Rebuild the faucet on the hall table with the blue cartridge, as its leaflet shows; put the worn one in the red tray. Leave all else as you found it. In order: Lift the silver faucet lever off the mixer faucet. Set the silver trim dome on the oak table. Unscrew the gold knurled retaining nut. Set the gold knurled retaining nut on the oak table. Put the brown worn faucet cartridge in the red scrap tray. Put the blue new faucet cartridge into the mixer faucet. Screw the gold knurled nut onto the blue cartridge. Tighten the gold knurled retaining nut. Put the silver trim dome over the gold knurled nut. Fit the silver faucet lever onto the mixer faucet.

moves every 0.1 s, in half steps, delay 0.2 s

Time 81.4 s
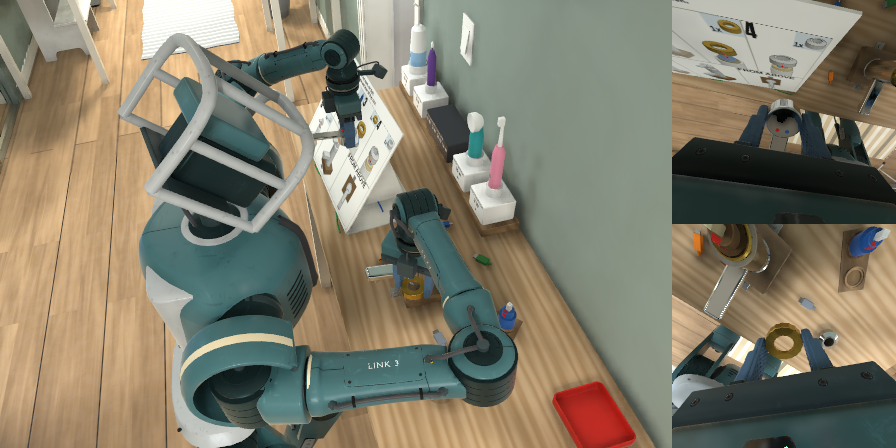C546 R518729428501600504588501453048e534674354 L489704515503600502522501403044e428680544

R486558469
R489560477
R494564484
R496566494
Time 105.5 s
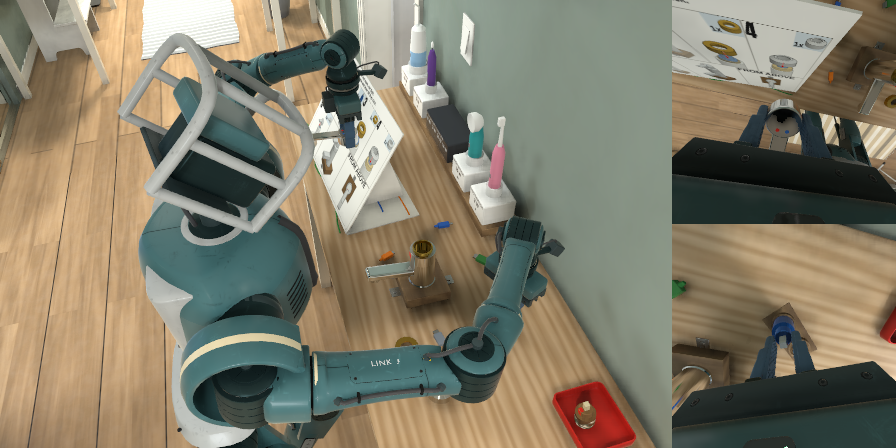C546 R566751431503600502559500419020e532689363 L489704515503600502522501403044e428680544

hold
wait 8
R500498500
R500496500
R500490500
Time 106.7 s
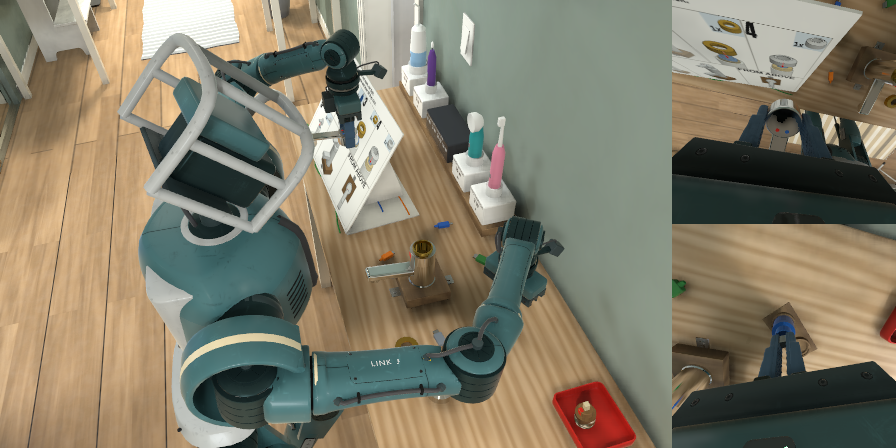C546 R566751431503600502559500419008e533689363 L489704515503600502522501403044e428680544

R501486498
R501480498
R500476500
R500476500500502500500
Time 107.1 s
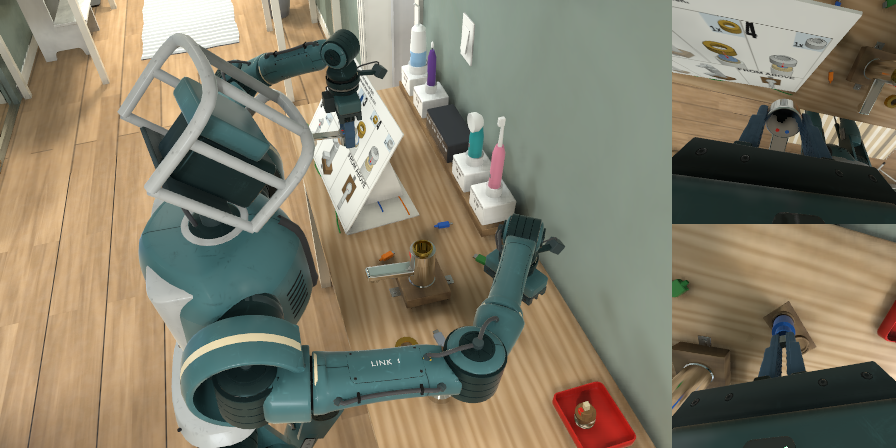C546 R566748431503600502559500419008e533688363 L489704515503600502522501403044e428680544

R500476500
R500472500500504500500
R499464502500506500500
R497452501500508500500
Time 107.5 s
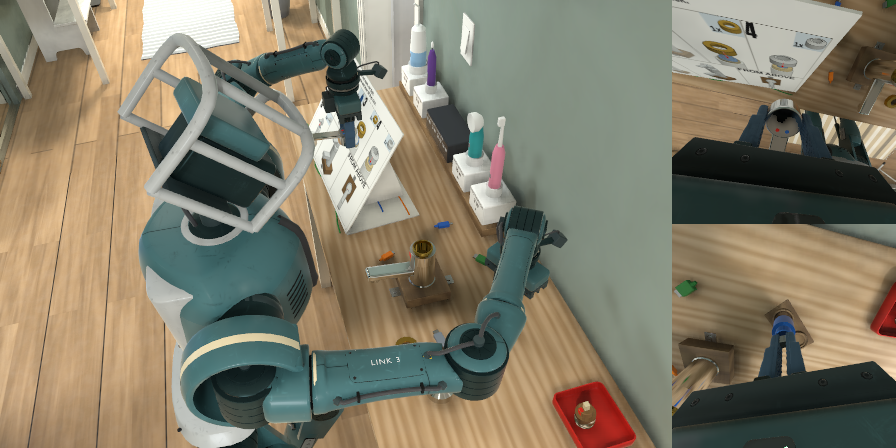C546 R566743431503600502558500419008e533685362 L489704515503600502522501403044e428680544

R494446504500510500500
R487446509500510500500
R480448515499510502500
R474452519500510500500
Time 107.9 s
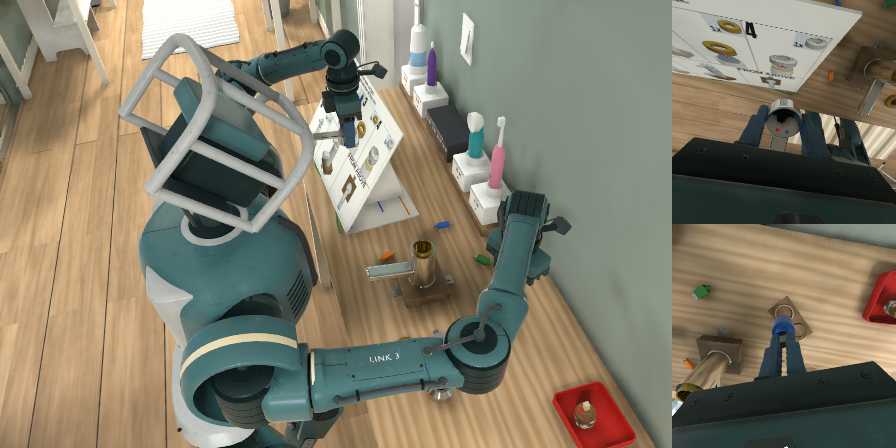C546 R565733432504600502553500415008e533681362 L489704515503600502522501403044e428680544

R468458521500508500500
R465460523500508500500
R462462524500510500500
R461462526500510500500
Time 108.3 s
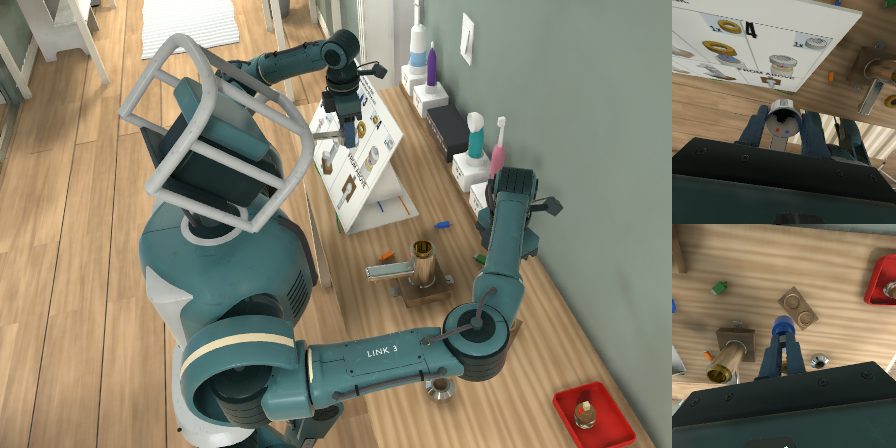C546 R559723436504600501547500412008e533675364 L489704515503600502522501403044e428680544

R461464526499510502500
R463466527500510500500
R460470528502510501500
R457474531502510501500
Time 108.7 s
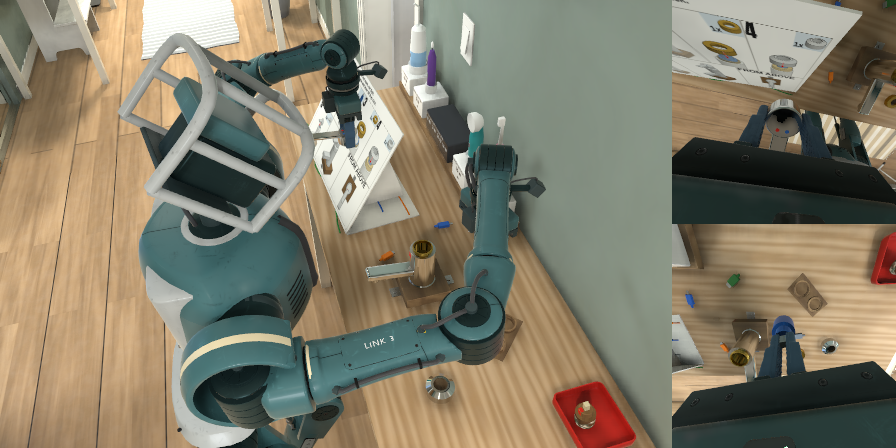C546 R551715441503600501540500408008e532671368 L489704515503600502522501403044e428680544

R454478532500510500500
R454486532500508500500
R453492533500508500500
R453496533500510500500
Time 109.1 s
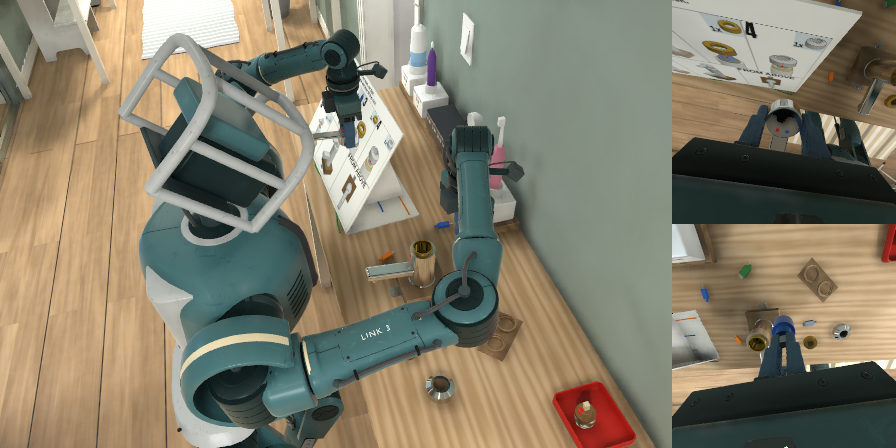C546 R542710448504600501533500406008e531668372 L489704515503600502522501403044e428680544

R453498533500510500500
R453502533500510500500
R454508532502510501500
R467516524502508501500
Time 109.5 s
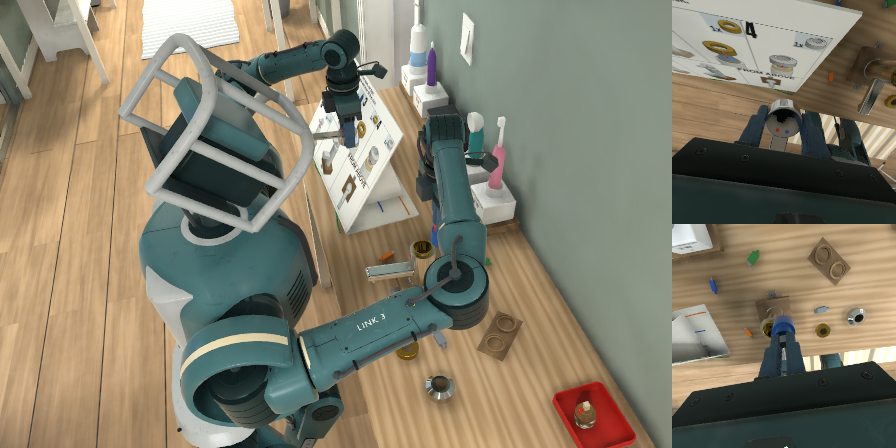C546 R532709455504600501527500404008e528667379 L489704515503600502522501403044e428680544

R480524515499506502500
R490524507499504502500
R498520504500504500500
R500512500
